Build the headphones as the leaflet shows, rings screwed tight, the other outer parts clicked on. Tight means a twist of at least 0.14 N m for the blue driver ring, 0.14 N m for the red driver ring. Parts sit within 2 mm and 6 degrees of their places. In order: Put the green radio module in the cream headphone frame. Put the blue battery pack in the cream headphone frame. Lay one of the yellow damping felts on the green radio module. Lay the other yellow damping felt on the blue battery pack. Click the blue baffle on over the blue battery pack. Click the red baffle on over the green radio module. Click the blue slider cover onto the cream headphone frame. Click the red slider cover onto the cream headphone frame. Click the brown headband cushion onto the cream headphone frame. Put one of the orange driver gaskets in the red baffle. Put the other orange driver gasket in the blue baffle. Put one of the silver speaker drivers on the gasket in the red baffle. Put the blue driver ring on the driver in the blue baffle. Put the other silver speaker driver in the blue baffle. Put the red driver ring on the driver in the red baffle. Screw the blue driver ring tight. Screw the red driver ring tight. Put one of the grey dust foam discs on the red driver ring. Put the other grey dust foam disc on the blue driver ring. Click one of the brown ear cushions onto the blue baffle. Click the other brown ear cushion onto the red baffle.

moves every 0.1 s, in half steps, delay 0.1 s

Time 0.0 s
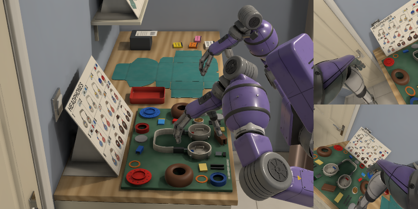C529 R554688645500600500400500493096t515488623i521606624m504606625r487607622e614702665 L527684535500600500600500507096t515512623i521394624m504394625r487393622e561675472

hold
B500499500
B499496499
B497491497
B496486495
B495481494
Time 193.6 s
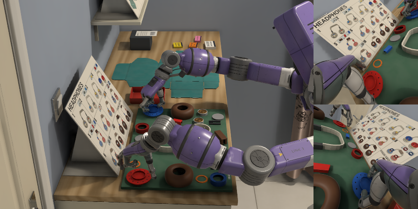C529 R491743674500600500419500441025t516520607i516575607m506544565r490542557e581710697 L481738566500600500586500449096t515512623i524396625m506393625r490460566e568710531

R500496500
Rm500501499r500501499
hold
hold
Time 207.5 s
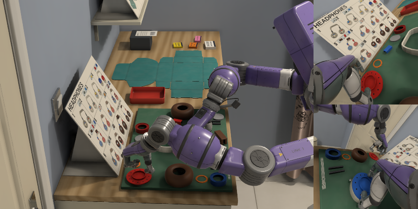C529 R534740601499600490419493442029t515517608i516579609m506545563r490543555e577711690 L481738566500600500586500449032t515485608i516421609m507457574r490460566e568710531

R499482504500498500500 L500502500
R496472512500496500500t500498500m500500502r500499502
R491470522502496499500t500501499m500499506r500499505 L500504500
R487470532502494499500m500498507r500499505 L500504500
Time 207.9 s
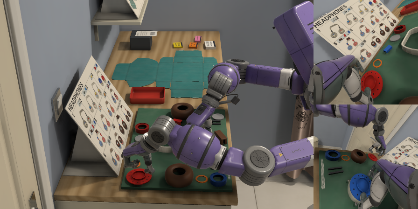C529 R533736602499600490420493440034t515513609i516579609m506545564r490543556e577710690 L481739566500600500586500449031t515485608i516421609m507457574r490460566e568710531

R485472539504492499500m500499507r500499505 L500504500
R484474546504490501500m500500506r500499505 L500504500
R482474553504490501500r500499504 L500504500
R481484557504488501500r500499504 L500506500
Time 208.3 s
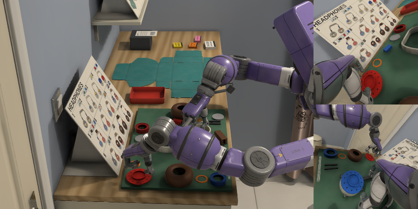C529 R530730611500600493424495435032t515514608i516579609m506543573r490541563e579707694 L481740566500600500586500449031t515485608i516421609m507457574r490460566e569711531

R479490562504488499500m500500501 L500506500
R478496566502488499500e518498530 L500506500
R479496568502488499500 L500506500
R478496573503488501500 L500506500
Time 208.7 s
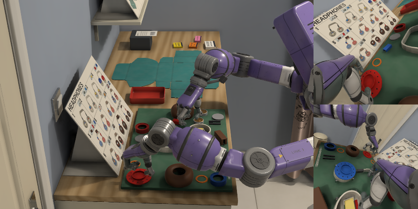C529 R526728624500600495430497429032t515514608i516579609m506544574r490541566e583707700 L481741566500600500586500449031t515485608i516421609m507457574r490460566e569711531

R478496573502488499500 L500506500
R478498573502486499500 L500506500
R479498570502486499500 L500506500
R477500571503488501500 L500504500
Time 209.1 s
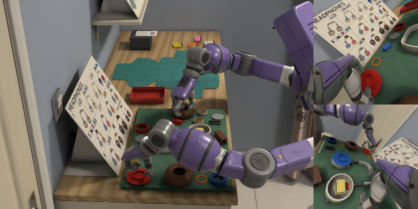C529 R521727640501600496437497422032t515514608i516579609m506544574r490541566e586708705 L481742566500600500586500449031t515485608i516421609m507457574r490460566e569712530

R477500569503488501500 L500504500
R477498569502488499500 L500504500
R477496565502488499500e503488503 L500506500
R480496561503488501500 L498506501
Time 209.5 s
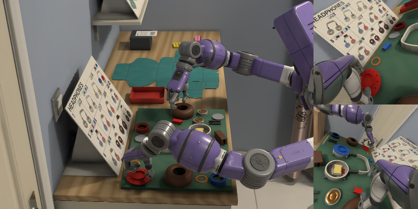C529 R517727654501600497444498417032t515514608i516579609m506544574r490541566e588708707 L481743566500600500586500449031t515485608i516421609m507457574r490460566e569713530

R482496561503488501500
R483496556502490499500 L501502502
R484498552502492499500 L501504502
R486500545503492501500 L500506500
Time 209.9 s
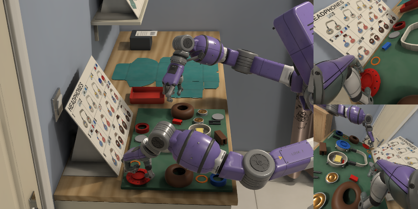C529 R513726666501600499451499413032t515514608i516579609m506544574r490541566e588706707 L481744566500600500586500449031t515485608i516421609m507457574r490460566e569713530

R487500538503492501500
R487500532503494501500 L500504500
R489500525502496499500
R494500515
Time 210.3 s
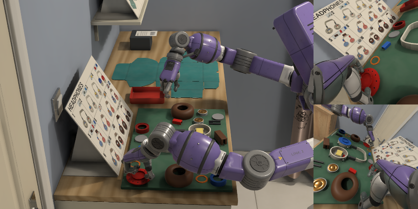C529 R510726674500600500456500410032t515514608i516579609m506544574r490541566e586705705 L481745566500600500586500449031t515485608i516421609m507457574r490460566e569714530

R497500505
hold
R500500500
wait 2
L500502500
L501506497
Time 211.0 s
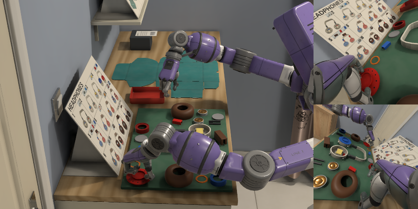C529 R510726675501600500456500410032t515514608i516579609m506544574r490541566e585704703 L481745566500600500586500449031t515485608i516421609m507457574r490460566e569714530

L501506497
L500506500
L500506500t500501500
hold
L500504500i500500501
Lt501501501
hold
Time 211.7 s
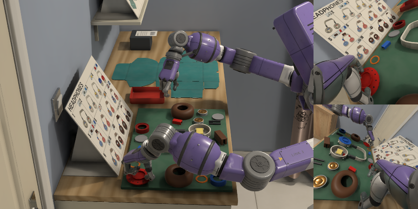C529 R510726675501600500456500410032t515514608i516579609m506544574r490541566e585704704 L481745566500600500586500449032t515485608i516421609m507457574r490460566e569714530

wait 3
Lt501495499i501505499
hold
hold
L500502500t500502500i500501499
Lt500499500i500503499m500500499
Lt500497500i501506499m500500497r500500497
Lt500495499i501507498
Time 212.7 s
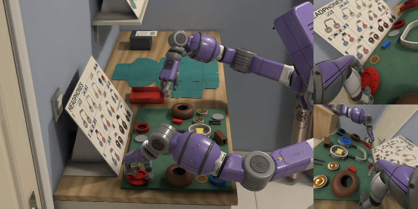C529 R510726675501600500456500410032t515514608i516579609m506544574r490541566e585704704 L481745566500600500586500449027t516483607i516425607m507457574r490460566e569714530

L500502500m500500497r500500497
Lt501493498i501507498m500500497r500500497
Lm500500497
Lm500500497r500500497
Lm500500497r500499497
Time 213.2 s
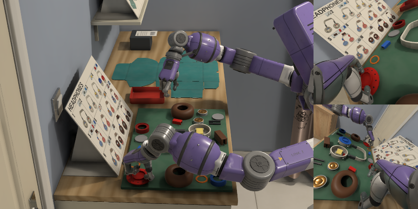C529 R510726675501600500456500410032t515514608i516579609m506544574r490541566e585704704 L481745566500600500586500449025t516482607i517426607m507457569r490460561e569715530

L500502500
L500498500m500500497r500499497
L500494500
L500488500
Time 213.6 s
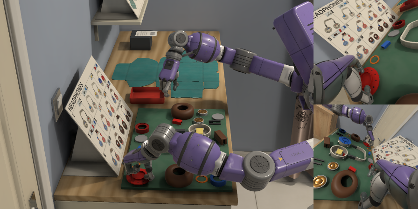C529 R510726675501600500456500410032t515514608i516579609m506544574r490541566e585704704 L481745566500600500586500449025t516482607i517426607m507457566r490459558e569715530

L500482500m500499498r500499499
L500484500
hold
hold
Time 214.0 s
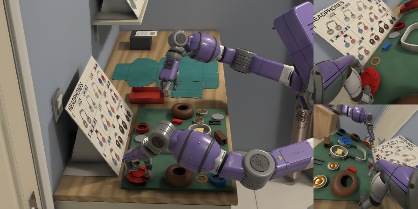C529 R510726675501600500456500410032t515514608i516579609m506544574r490541566e585704704 L481743566500600500586500449026t517481607i517426607m507456564r490458556e569713530

hold
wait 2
L502492506
L503484509
L507480515
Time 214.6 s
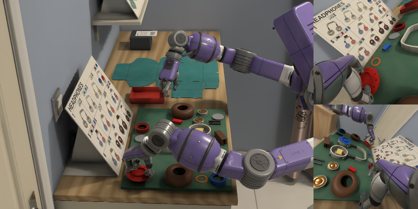C529 R510726675501600500456500410032t515514608i516579609m506544574r490541566e585704704 L481741566500600500586500449026t517481607i517426607m507455563r490458556e569713530

L510480518
L514480523500504500500
L517482526500506500500
L518486530500506500500
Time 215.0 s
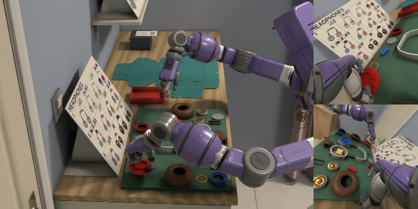C529 R510726675501600500456500410032t515514608i516579609m506544574r490541566e585704704 L484737570500600500585500448026t517481607i517426607m507455563r490458556e569712530

L519488532500508500500
L522490535500510500500
L525490536500510500500
L525490538500510500500
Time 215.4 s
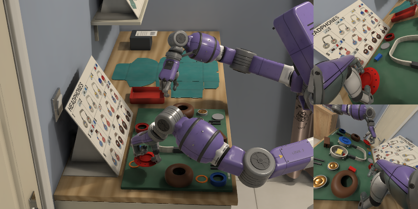C529 R510726675501600500456500410032t515514608i516579609m506544574r490541566e585704704 L488735577499600499582500443026t517481607i517426607m507455563r490458556e569712530

L527490537500510500500
L530492539502510499500
L533494542502510499500
L535498543500510500500e501500497
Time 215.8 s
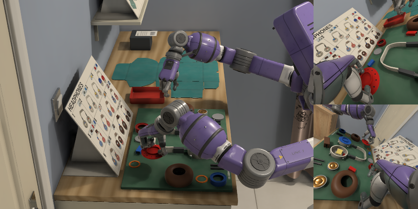C529 R510726675501600500456500410032t515514608i516579609m506544574r490541566e585704703 L494733585499600500578501437026t517481607i517426607m507455563r490458556e569712530

L537500547500510500500
L539500546500508500500
L541502545500508500500
L542500543500510500500
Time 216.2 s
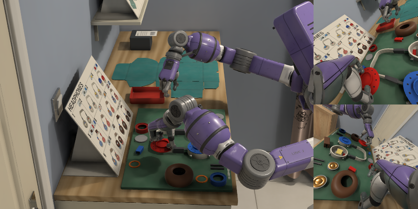C529 R510726675501600500456500410032t515514608i516579609m506544574r490541566e585704704 L502733594499600500574501432026t517481607i517426607m507455563r490458556e569713530

L542498543500510500500
L541500545500510500500
L539502546502508499500
L541502545502508499500
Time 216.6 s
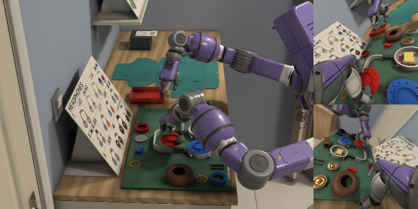C529 R510726675501600500456500410032t515514608i516579609m506544574r490541566e585704704 L510733603498600500569501427026t517481607i517426607m507455563r490458556e569714531

L540500544500510500500
L539500542500510500500e496496512
L538502544500508500500
L535502541500508500500
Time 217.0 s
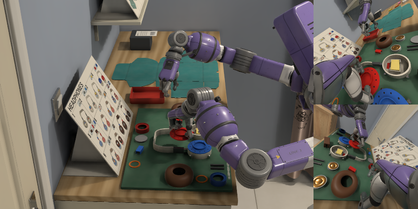C529 R510726675501600500456500410032t515514608i516579609m506544574r490541566e585704704 L518733612498600500564501423026t517481607i517426607m507455563r490458556e568715533

L533504542499508498500
L529502537500508500500
L530504534500508500500
L529508530500508500500
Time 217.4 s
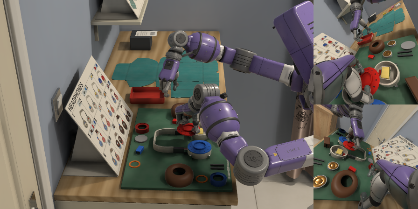C529 R510726675501600500456500410032t515514608i516579609m506544574r490541566e585704704 L525734621498600500560501420026t517481607i517426607m507455563r490458556e567715537

L527512529502508499500
L524512528502508499500
L523512524500508500500
L522510520500506500500
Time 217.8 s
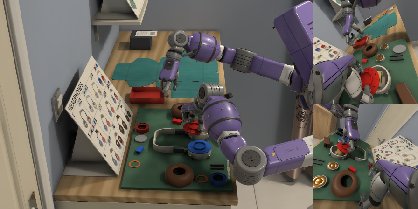C529 R510726675501600500456500410032t515514608i516579609m506544574r490541566e585704704 L531736626498600500555502417026t517481607i517426607m507455563r490458556e566717540

L519510519500506500500
L516508516
L513504513500504500500
L509502508
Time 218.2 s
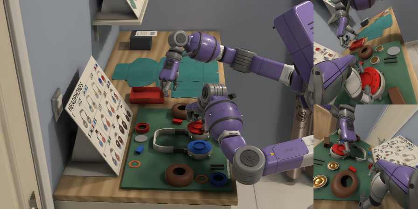C529 R510726675501600500456500410032t515514608i516579609m506544574r490541566e585704704 L535738630498600500552501415026t517481607i517426607m507455563r490458556e566718542

hold
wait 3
L499502498
L501506497
hold
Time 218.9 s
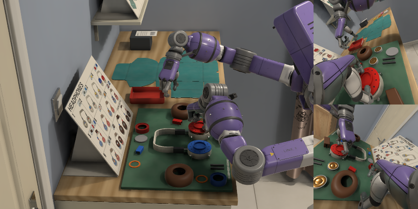C529 R510726675501600500456500410032t515514608i516579609m506544574r490541566e585704704 L535738631498600501551501414026t517481607i517426607m507455563r490458556e565718542

hold
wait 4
L499500498
L499502498
L499504498
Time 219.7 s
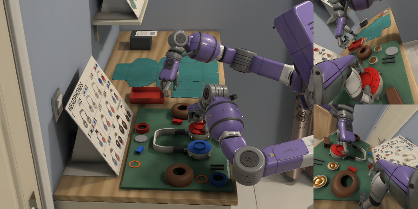C529 R510726675501600500456500410032t515514608i516579609m506544574r490541566e585704704 L535739630498600500551501414026t517481607i517426607m507455563r490458556e566719542

L500504500
L500504500
L501504502
L500504500
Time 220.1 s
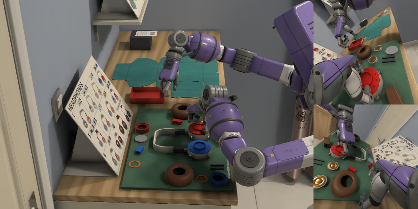C529 R510726675501600500456500410032t515514608i516579609m506544574r490541566e585704704 L535740630498600500551501414026t517481607i517426607m507455563r490458556e566719542

L500504500
L500504500
L500506500t499495499i501508498m500499499r500499500
L500500500
hold
